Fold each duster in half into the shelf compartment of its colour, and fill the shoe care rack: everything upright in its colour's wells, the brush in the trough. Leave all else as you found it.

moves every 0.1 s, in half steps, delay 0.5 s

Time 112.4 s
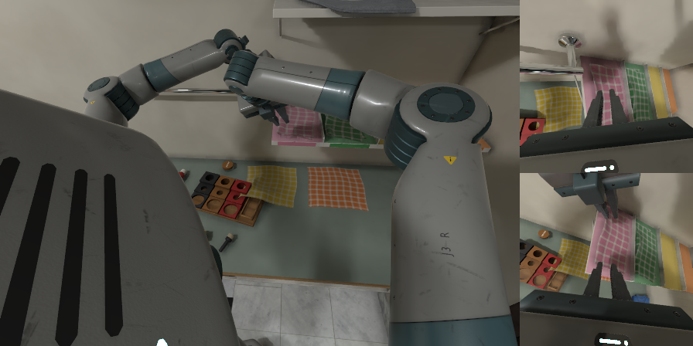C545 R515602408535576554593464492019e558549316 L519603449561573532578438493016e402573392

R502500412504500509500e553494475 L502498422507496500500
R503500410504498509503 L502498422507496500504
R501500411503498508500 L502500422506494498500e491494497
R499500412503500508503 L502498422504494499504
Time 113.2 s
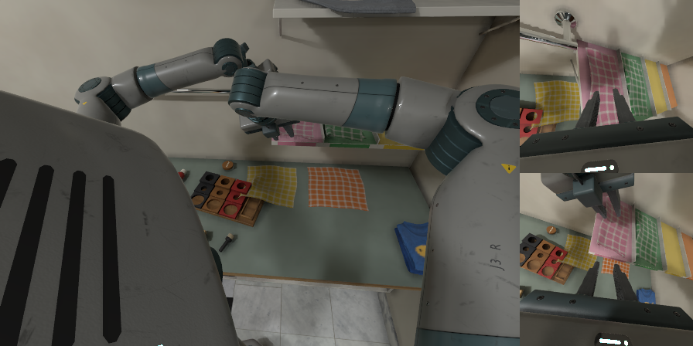C545 R515602386528576558595471491033e573547309 L519603431559570539578438492032e397573391

R516514422502500511500 L519512427505498511500
R525522429502500513508 L528522429503498519507e573480517
R535532434500500514500 L534532432503500527500e590472517
R540538438500500514506 L538536437503500529506
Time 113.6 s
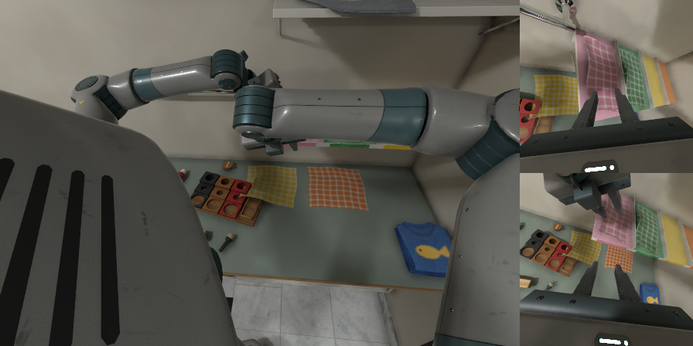C545 R515602372525576560597476491040e580546305 L519603418558569544578438493040e397572391

R538536441500500514500e565538457 L538534441504500528500
R531530449499500513500e557534460 L534530446503500527503
R523522459499500510500e545526466 L526522456502500521500
R515516468500500507500 L517514467502500513500
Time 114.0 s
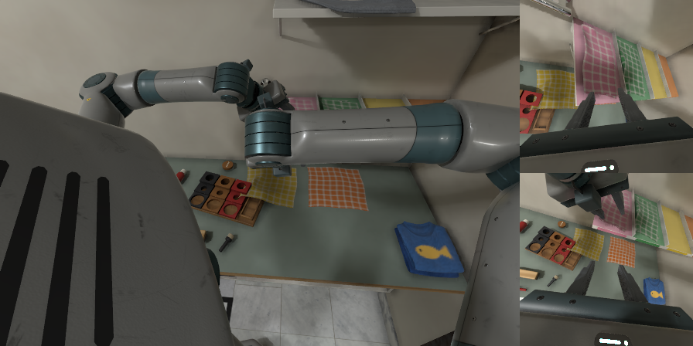C545 R518605359519576562598483491055e590550300 L522606406553571547582444492055e408569393

R508508480 L510506482
R503502491499500503505 L503502491
R499500496500500500500
R499500498500500500497
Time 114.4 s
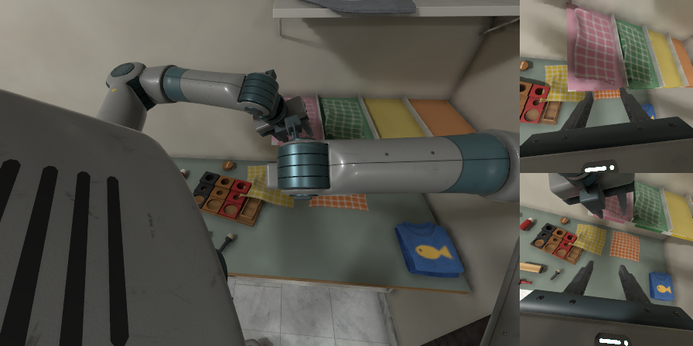C545 R524611350513577562599491491061e599555293 L529612396540578548590458491064e424565395

hold
R501498497
hold
hold
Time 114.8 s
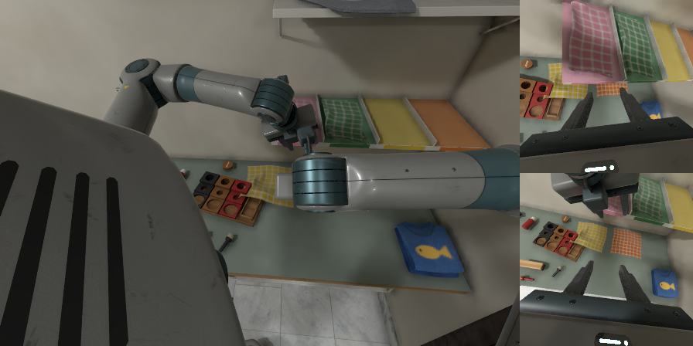C545 R526612347511577562599494491066e602557291 L531613393537579548592462491064e428564395

B500499495
B502497482
L502498496501500502500 B503495464
B504493450
B505492443
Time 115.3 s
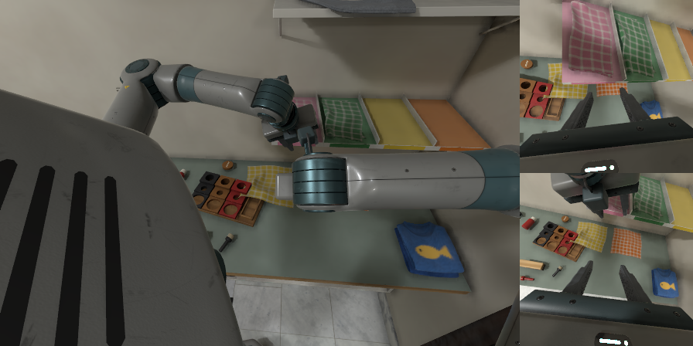C545 R526613347511577562599493491064e602557291 L531613393537579548592462491064e428564395

R501498494500500500500 B505492445
B504494454
B503496469
B501498486
